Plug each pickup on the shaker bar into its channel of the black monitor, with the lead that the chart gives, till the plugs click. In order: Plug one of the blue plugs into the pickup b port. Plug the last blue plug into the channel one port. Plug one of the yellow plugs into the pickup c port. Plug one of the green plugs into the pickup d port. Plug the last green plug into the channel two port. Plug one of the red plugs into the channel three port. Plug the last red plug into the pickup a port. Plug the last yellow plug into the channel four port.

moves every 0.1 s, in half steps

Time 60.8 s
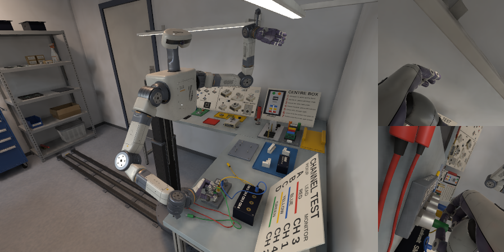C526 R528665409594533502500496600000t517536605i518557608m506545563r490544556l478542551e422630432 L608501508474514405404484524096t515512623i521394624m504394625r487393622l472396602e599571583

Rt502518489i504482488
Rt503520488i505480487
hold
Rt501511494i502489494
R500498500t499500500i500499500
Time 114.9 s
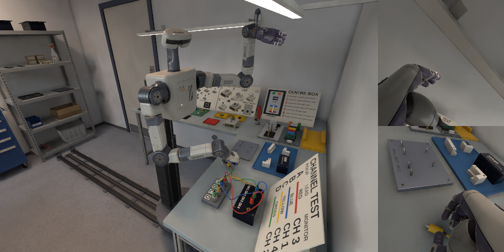C526 R555677479492595530597500525011t518529606i517566607m506543574r490540566l479539559e457648467 L608501508474514405404484524096t515512623i521394624m504394625r487393622l472396602e599571583

R500528500
R499528498
R502520499
R500514500
R500506500
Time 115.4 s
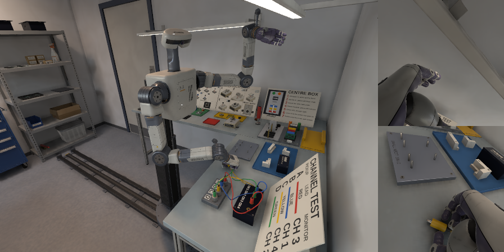C526 R555683478492595530597500525011t518529606i517566607m506543574r490540566l479539559e457648467 L608501508474514405404484524096t515512623i521394624m504394625r487393622l472396602e599571583

hold
hold
R500502500502500499500t500504501i501496501
R498504501
R498506501i501495500
Ri500495500
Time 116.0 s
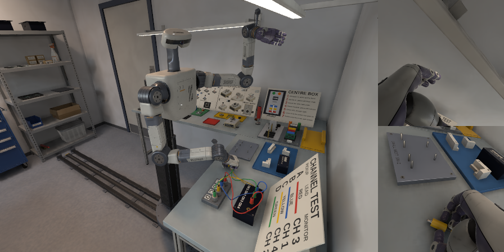C526 R555683478493595530597500525006t518532606i518563608m506543574r490540566l479539559e456648467 L608501508474514405404484524096t515512623i521394624m504394625r487393622l472396602e599571583

R500504500t500502500i500495500
Rt499498500i500495500
Rt500499500i500499499
Rt500503498i501496497m500500498r500500498l500500499
Rt500508497i501494496m500500497r500500497l500500497
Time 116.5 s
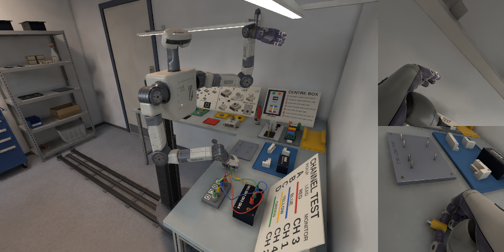C526 R555683478493595530597500525004t518532606i518558607m506543573r490540566l479539559e456648467 L608501509474514405404484524096t515512623i521394624m504394625r487393622l472396602e599571583

Rt500508497i501493497m500500497
Rt500508497i501492497m500500497r500500497l501501497
R500500500t501510496i502490496m500500497r500500497
R500490500499498498500t501512495i502488494m500500497l501501498
R500476500496496495500t501512494m500500497r500500497l500500498
